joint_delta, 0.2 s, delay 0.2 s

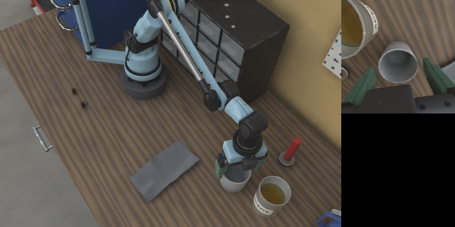R joints -46 33 118 0 90 22, 320 327 86, 0 0 -100, 40 -92 0, 94. Camera 752 214 934, -56 -9 -82, -16 99 0

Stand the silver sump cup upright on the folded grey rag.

R500555584500500500501
